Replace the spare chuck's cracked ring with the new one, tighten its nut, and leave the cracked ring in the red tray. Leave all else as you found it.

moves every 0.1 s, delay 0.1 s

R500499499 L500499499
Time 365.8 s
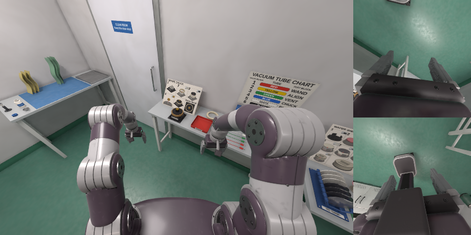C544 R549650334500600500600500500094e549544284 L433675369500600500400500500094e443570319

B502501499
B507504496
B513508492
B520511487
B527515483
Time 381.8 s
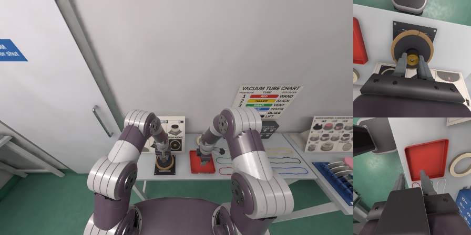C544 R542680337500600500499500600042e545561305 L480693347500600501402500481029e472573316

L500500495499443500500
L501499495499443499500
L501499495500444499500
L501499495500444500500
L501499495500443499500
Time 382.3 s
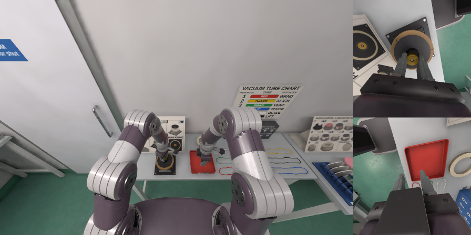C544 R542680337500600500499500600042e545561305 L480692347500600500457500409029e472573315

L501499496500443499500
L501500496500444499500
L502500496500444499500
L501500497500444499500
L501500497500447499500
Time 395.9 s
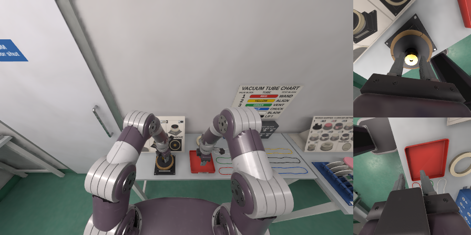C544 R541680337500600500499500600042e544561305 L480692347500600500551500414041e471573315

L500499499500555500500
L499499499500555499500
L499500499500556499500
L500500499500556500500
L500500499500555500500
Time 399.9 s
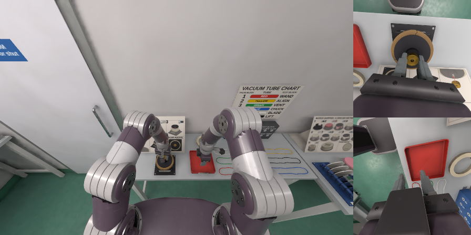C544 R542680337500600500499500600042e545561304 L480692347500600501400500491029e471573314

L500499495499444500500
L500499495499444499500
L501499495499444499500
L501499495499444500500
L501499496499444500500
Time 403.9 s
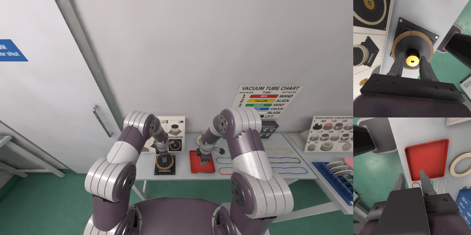C544 R542680337500600500499500600042e544561305 L480692348500600500522500402041e471574315

L500499499501500500460
hold
hold
hold
L499499500500511500500
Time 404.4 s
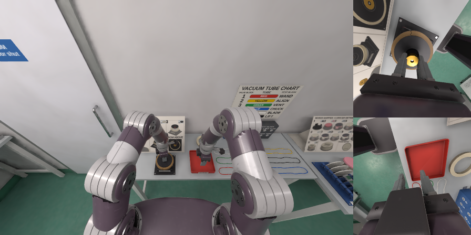C544 R541680337500600500499500600042e544561306 L480692348500600500522500402029e471574315

L499499500500533500500
L499499500500548500500
L499499500500553500500
L499499500500530500500
L499499500500487500500
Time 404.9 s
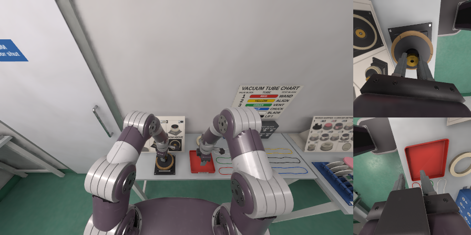C544 R541680337500600500499500600042e544561306 L480692348500600500461500408029e471574315

L499499500500457500500
L499499500500448500500
L499499499500447500500
L499498499500447500500
L499498499500447500500
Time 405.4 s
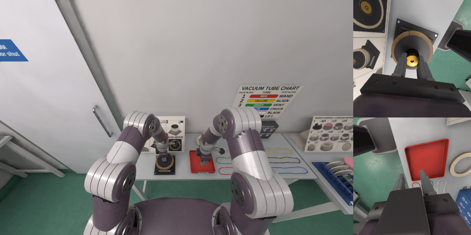C544 R541680337500600500499500600042e544561306 L480692348500600500534500406029e471574315

L500498499500448500500
L500497499501460500500
L500495500501481500500
L500495500500495500500
L500497499
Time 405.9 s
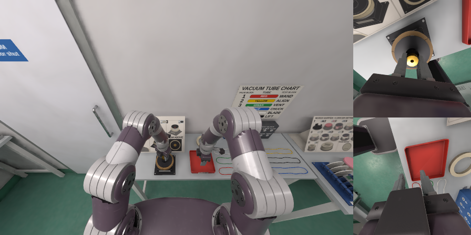C544 R542680337500600500499500600042e544561305 L480691348500600500585500447029e471573315

hold
hold
L500493499
L500487499
L500490499
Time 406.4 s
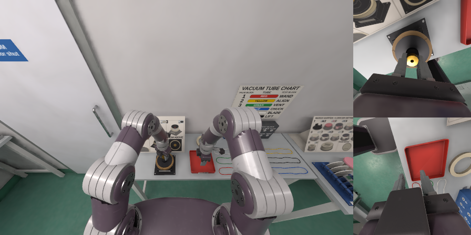C544 R542680337500600500499500600042e544561305 L480689348500600500585500447029e471572314

hold
L500499500
hold
hold
hold
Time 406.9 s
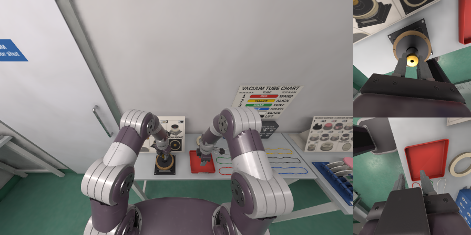C544 R542680337500600500499500600042e544561305 L480687348500600500585500447029e471570313

L485499498
L469499498
L457499498
L452499497
L451500496
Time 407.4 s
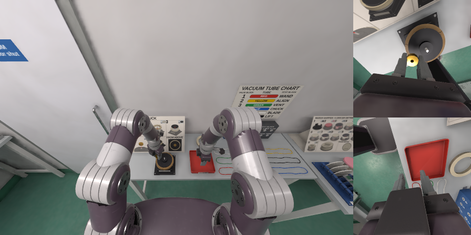C544 R542680337500600500499500600042e544561305 L467687348501600500585499447029e463569313

L453504495
L458516496
L464528498
L477538499
L489543499
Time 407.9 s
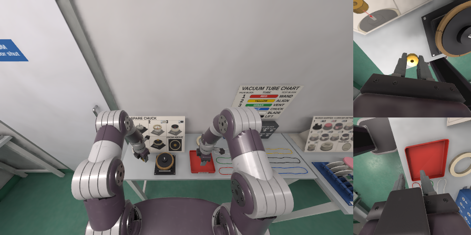C544 R542680337500600500499500600042e545561305 L444699346501600499585499447029e447578319

L496540499
L499534498
L501525498
L501516498
hold
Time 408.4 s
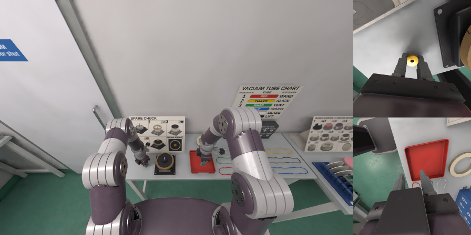C544 R542680337500600500499500600042e545561305 L443715346500600500585500447029e446590324

L500501499
hold
hold
L501499499500500500529
hold
hold
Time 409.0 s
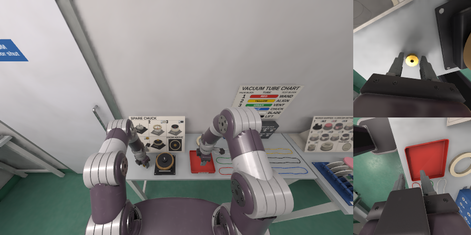C544 R542680337500600500499500600042e545561305 L443716346500600500585500447057e446592324

hold
L500497499
L500488499500501500500
L500476499500502500500
L500462499500507500500
L501454499500512500500
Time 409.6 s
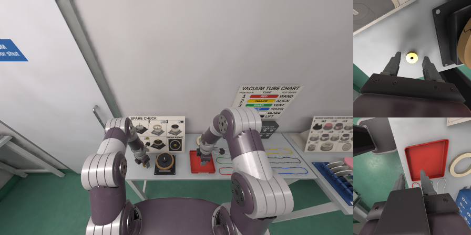C544 R542680337500600500499500600042e545561305 L443711346500600500584500446058e446588323

L508453500500514500500
L517457500500514500500
L530469499499515500500
L541481500499515500500
L548490500499515500500
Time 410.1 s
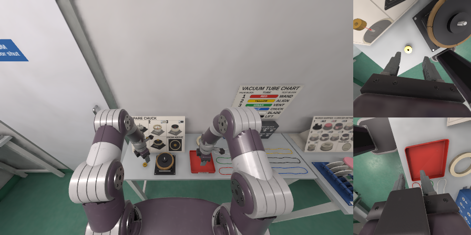C544 R542680337500600500499500600042e545561306 L452688346500600501566501425058e455569313

L551496501500515499500
L551500501500514499500
L547504501500514499500
L532515500500511499500
L516524499500508499500
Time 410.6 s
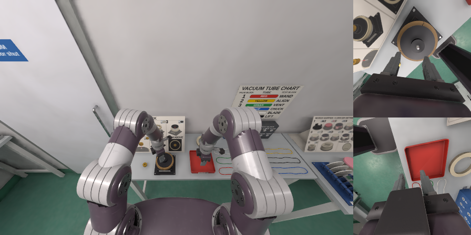C544 R541680337500600500499500600042e544561305 L476687347499600500546501411058e468570313

L505523500
L501516501
L500508500
hold
L500500498500500500500
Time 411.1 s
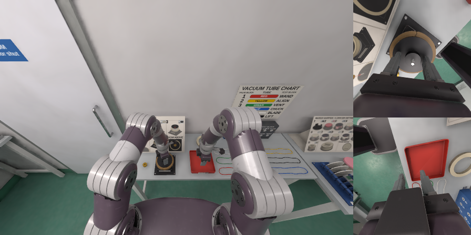C544 R542680337500600500499500600042e545561305 L480697347500600500540500408058e472577317

L500500499500500500460
L500499499500500500460
L500499499500500500460
L500499499500500500464
hold
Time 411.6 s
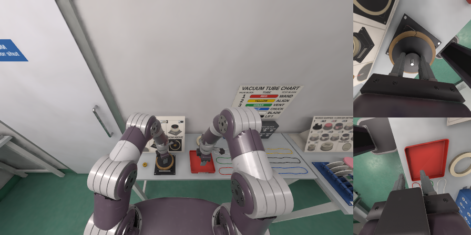C544 R542680337500600500499500600042e544561305 L480697347500600500540500408036e472577317

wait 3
L500489499
L501479499
L501470499
L500467498
L500478498
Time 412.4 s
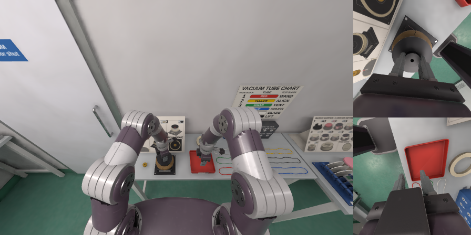C544 R542680337500600500499500600042e545561305 L480686347500600500540500408036e470569312

hold
hold
hold
L487498498
R498499498 L473497497
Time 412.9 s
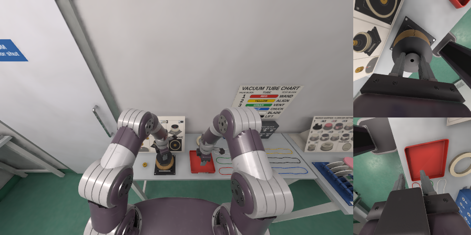C544 R541680337500600500499500600042e544561305 L480684347500600500540500408036e470568311

R488500498500499500500 L459497497
R476502498500498500500 L450496496
R463503498500497500500 L446497497
R454503497500496500500 L446497498
R452504496500496500500 L446498498
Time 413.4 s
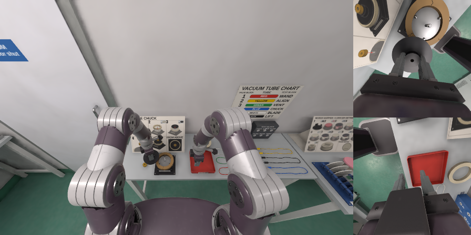C544 R527682336501600500494500600042e535562305 L453683346501600500540500408036e453566311

R452504496500496501500 L447497497
R452504497500496501500 L448497497
R452505497500495501500 L450496497
R452506498500495501500 L459497497
R454506498500496501500 L470498498
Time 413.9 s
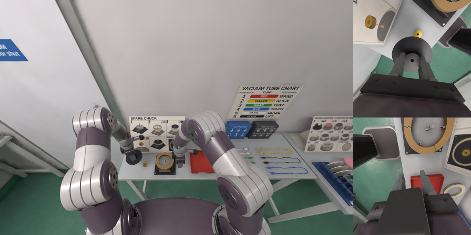C544 R504685335501600500487500599042e523566305 L428682345501600500540500408036e440566309

R456509498 L484499499
R459513498500498502500 L495499499
R472516497
R486517498
R495511499
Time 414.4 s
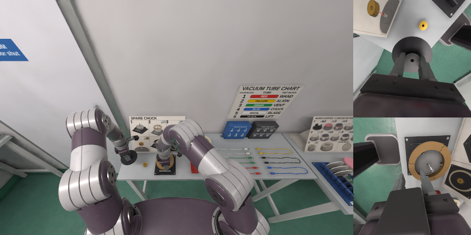C544 R484692334501600499483501599042e509575305 L422683344500600500540500408036e436567309

hold
hold
L501498499
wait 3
R502499499 L502498500
hold
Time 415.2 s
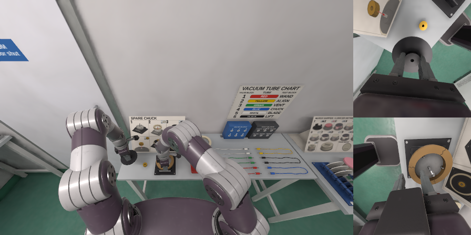C544 R483694334500600500483500599042e508578306 L422683345500600500540500408036e436567309

hold
hold
R501510499
R501521500
R501522500
R501516499
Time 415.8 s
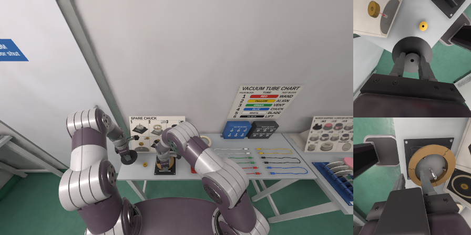C544 R483698335500600499483501599042e507581307 L423682345500600500540500408036e436567309

R501508498
hold
hold
R501499499501500500460
R501499499500500500460
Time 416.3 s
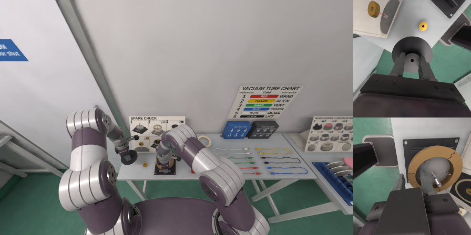C544 R483703335500600500483500599042e506585308 L423682345500600500540500408036e436567309

R501499499500500500460
hold
R501499499
hold
hold
R501486500
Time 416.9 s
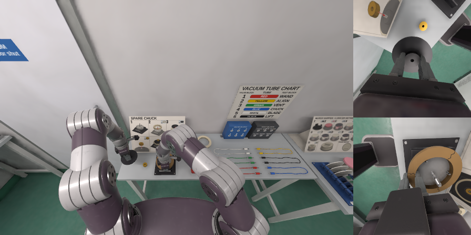C544 R483703334500600500483500599019e506585308 L423683345500600500540500408036e436567309

R501472500
R501461500
R501458499
R501471499
hold
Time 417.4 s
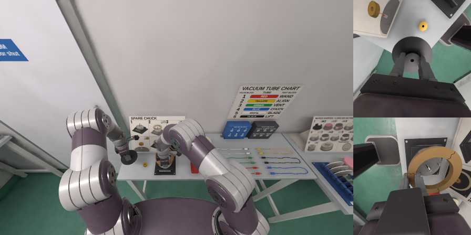C544 R483687335500600500483500599019e510574304 L423683345500600500540500408036e436567309

hold
hold
R518498501500497500500
R536498503501493500500
R546499504501491500500
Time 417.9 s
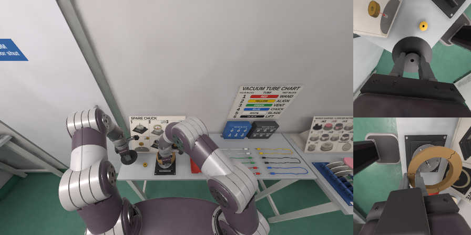C544 R491686336500600500478500598019e515571304 L423683345500600500540500408036e437567309

R550499504500490500500
R552499504500489500500
R552499504500489499500
R551499505501489499500
R551500506501489499500
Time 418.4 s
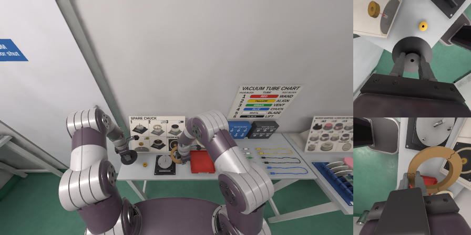C544 R514686338499600499461500592019e526567307 L422683345500600500540500408036e436567309

R552500506500490499500
R553499506501490499500
R552500506501489499500
R551504506501489499500
R548514505500489499500
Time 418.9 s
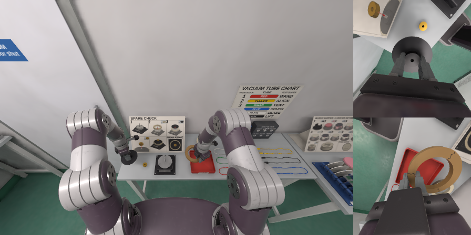C544 R544687343499600500442500581019e546567312 L422682345500600500540500408036e436567309

R542525504500489499500
R528536504501490499500
R515543503502490499500
R506543501
R502537500501498500500
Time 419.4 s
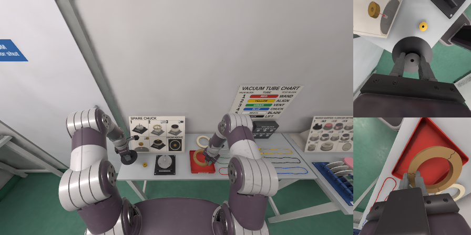C544 R557707345500600499429501570019e555584321 L422682345500600500540500408036e436567309

R501527499
R501517499
R500507499
R500501499
hold
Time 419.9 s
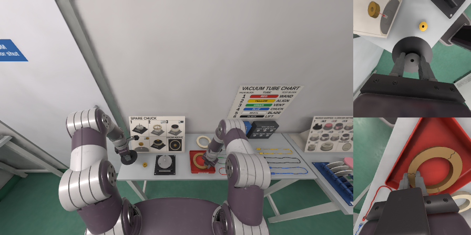C544 R557715345500600500429500570019e556591324 L422682345500600500540500408036e436567309

hold
R500499499
hold
R499499499
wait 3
R500500499500500500521
hold
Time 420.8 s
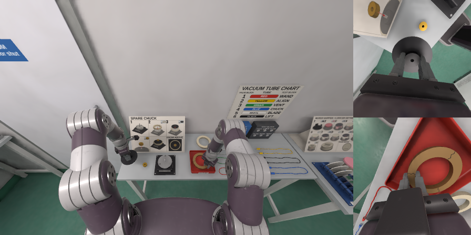C544 R557716345500600500429500570019e555591324 L422682345500600500540500408036e436567309

hold
hold
R501493499
R501481498
R502473505500502500500
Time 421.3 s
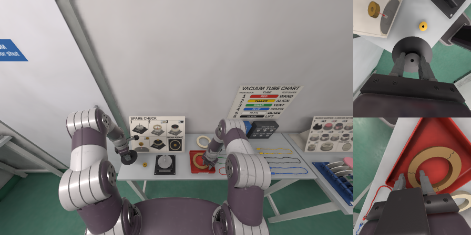C544 R557714345500600500429500570040e555591324 L422683345500600500540500408036e436567309

R505471517500505500500
R508477531500508500505
R509489540500510500500
R510497546500510500500
R510500548500510500497
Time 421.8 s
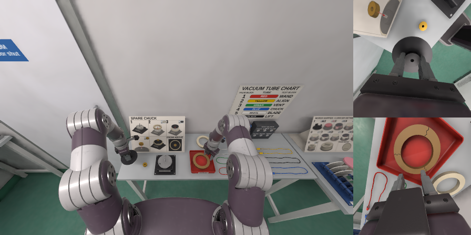C544 R560703360500600500438500579045e557585324 L422682345500600500540500408036e436567309

R510500548500510500500
R511499547501510500500
R510502539501509500500
R506508527501507500500
R503509515501504500500
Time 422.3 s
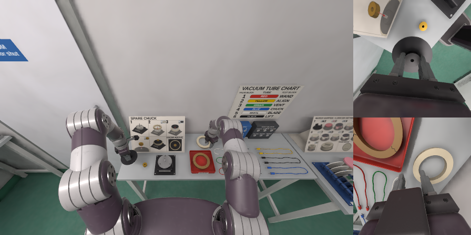C544 R565704383500600499453501588042e559599331 L422682345500600500540500408036e436567308

hold
hold
R500500498
hold
R502506500501497500500
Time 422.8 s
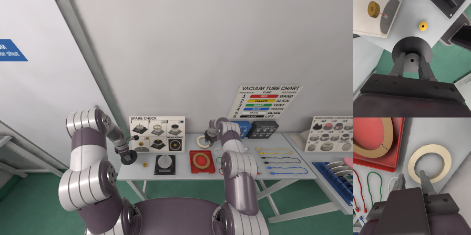C544 R566706386500600500455500589042e559604333 L422682345500600500540500408036e436567309

R504517500501492500500
R504523499500491499500
R502521499
R500514499501499500500
hold
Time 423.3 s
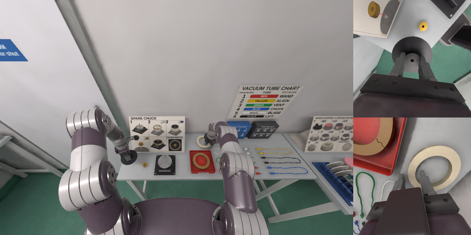C544 R567716386501600500446501584042e560612334 L422682345500600500540500408036e436567308

hold
hold
R500499499500500500460
R500499499500500500460
R500499499500500500479
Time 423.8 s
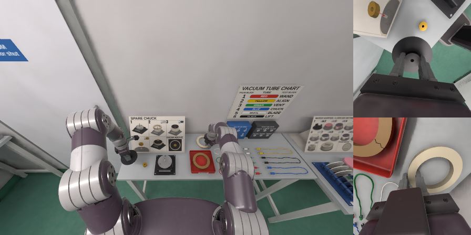C544 R567716386500600500446500584019e560613334 L422682345500600500540500408036e436567308

hold
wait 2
R500492499
R500484499
R500476499
R499474498
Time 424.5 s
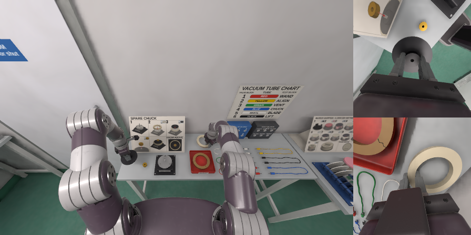C544 R567711386501600500446500584019e560608333 L422682344500600500540500408036e436567308

R500482498
hold
hold
R500499499
R499497496
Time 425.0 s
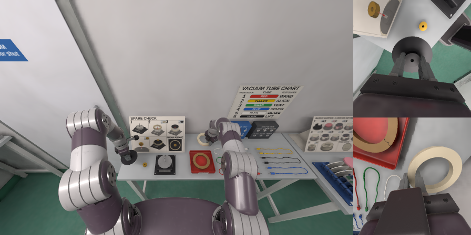C544 R567707386501600500446500584019e560605333 L422682345500600500540500408036e436567308

R497490483501501500500
R496483467501502500500
R494479456500503500500
R493478452499504501500
R491478452499503501500
